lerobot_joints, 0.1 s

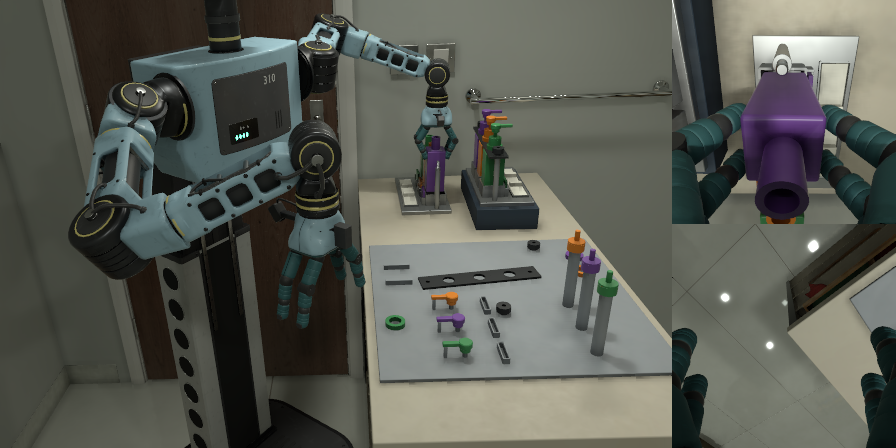R joints 55 45 -44 104 70 -114 -44, 471 -230 247, 0 0 -100, 0 100 0, 112, tips 19 -66 131, 19 66 131, -19 66 131, -19 -66 131. L joints 77 130 -99 103 94 -70 9, 156 628 161, 0 0 -100, -79 -62 0, 43, tips 18 29 130, 19 -30 131, -19 -30 131, -19 29 131. Torso joints 789. Base. Camera 983 -803 720, -58 69 -43, 78 63 -4
{"right_j1.pos": 55.3, "right_j2.pos": 44.8, "right_j3.pos": -44.2, "right_j4.pos": 104.5, "right_j5.pos": 70.0, "right_j6.pos": -113.7, "right_j7.pos": -44.3, "right_grip.pos": 100, "right_thumb_x.pos": 18.6, "right_thumb_y.pos": -65.9, "right_thumb_z.pos": 131.2, "right_index_x.pos": 18.6, "right_index_y.pos": 65.7, "right_index_z.pos": 131.2, "right_middle_x.pos": -18.6, "right_middle_y.pos": 65.7, "right_middle_z.pos": 131.2, "right_ring_x.pos": -18.6, "right_ring_y.pos": -65.7, "right_ring_z.pos": 131.2, "left_j1.pos": 77.3, "left_j2.pos": 130.0, "left_j3.pos": -99.5, "left_j4.pos": 102.6, "left_j5.pos": 94.1, "left_j6.pos": -69.6, "left_j7.pos": 9.2, "left_grip.pos": 39, "left_thumb_x.pos": 18.3, "left_thumb_y.pos": 29.5, "left_thumb_z.pos": 130.3, "left_index_x.pos": 18.6, "left_index_y.pos": -30.0, "left_index_z.pos": 131.1, "left_middle_x.pos": -18.6, "left_middle_y.pos": -30.1, "left_middle_z.pos": 131.0, "left_ring_x.pos": -18.6, "left_ring_y.pos": 29.5, "left_ring_z.pos": 131.0, "t1.pos": 788.6, "forward.pos": 0.0, "left.pos": 0.0, "turn_left.pos": 0.0}

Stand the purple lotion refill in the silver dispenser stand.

{"right_j1.pos": 55.2, "right_j2.pos": 44.8, "right_j3.pos": -44.1, "right_j4.pos": 104.5, "right_j5.pos": 70.0, "right_j6.pos": -113.6, "right_j7.pos": -44.4, "right_grip.pos": 100, "right_thumb_x.pos": 18.6, "right_thumb_y.pos": -65.8, "right_thumb_z.pos": 131.2, "right_index_x.pos": 18.6, "right_index_y.pos": 65.7, "right_index_z.pos": 131.2, "right_middle_x.pos": -18.6, "right_middle_y.pos": 65.7, "right_middle_z.pos": 131.2, "right_ring_x.pos": -18.6, "right_ring_y.pos": -65.7, "right_ring_z.pos": 131.2, "left_j1.pos": 77.4, "left_j2.pos": 129.6, "left_j3.pos": -99.4, "left_j4.pos": 101.9, "left_j5.pos": 94.2, "left_j6.pos": -69.7, "left_j7.pos": 8.9, "left_grip.pos": 26, "left_thumb_x.pos": 18.3, "left_thumb_y.pos": 8.5, "left_thumb_z.pos": 124.1, "left_index_x.pos": 18.6, "left_index_y.pos": 2.1, "left_index_z.pos": 119.3, "left_middle_x.pos": -18.6, "left_middle_y.pos": 2.1, "left_middle_z.pos": 119.2, "left_ring_x.pos": -18.6, "left_ring_y.pos": -2.5, "left_ring_z.pos": 119.3, "t1.pos": 788.7, "forward.pos": 0.0, "left.pos": 0.0, "turn_left.pos": 0.0}
